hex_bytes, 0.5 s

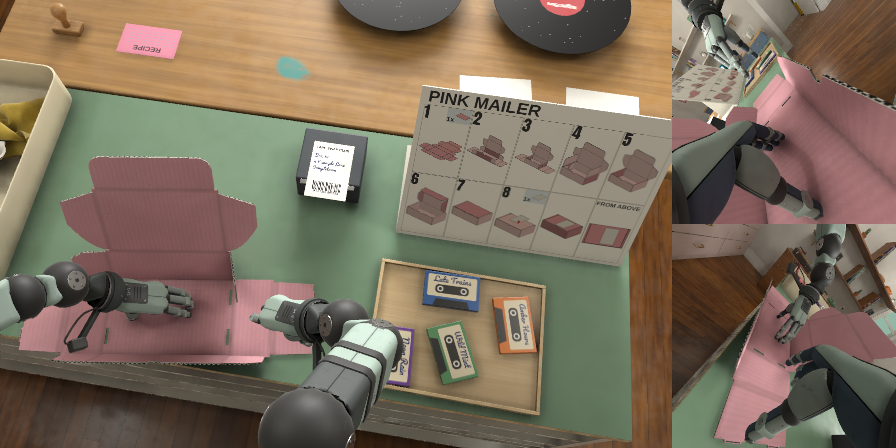R -86 1012 233, -5 100 3, -92 -6 40, 60, tips 13 -10 103, 12 88 104, 5 37 62, -8 34 55. L -306 1086 278, 1 100 1, -99 1 -10, 81, tips 12 10 103, 18 -88 105, 3 -89 105, -11 -90 103. Base. Camera 1100, 1 92 38, 100 -1 0

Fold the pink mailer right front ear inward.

ADD62597071E8465B241D800800800800800800800800800800800800800800800800800800000800800800800800800800800800800800800800800800
